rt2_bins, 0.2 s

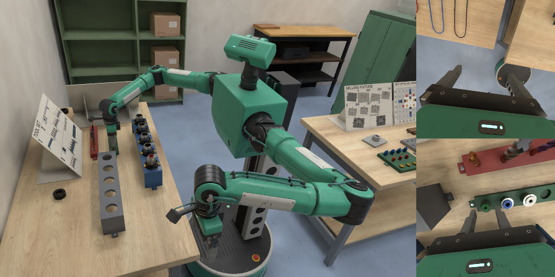R 627 -320 71, 0 0 -100, 0 -100 0, 44. L 437 548 306, 0 0 -100, 0 -100 0, 110. Base. Camera 640 979 960, -33 -76 -56, -94 34 9

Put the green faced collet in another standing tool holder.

0 128 128 126 128 128 128 152 128 128 128 128 128 128 0 128 128 128
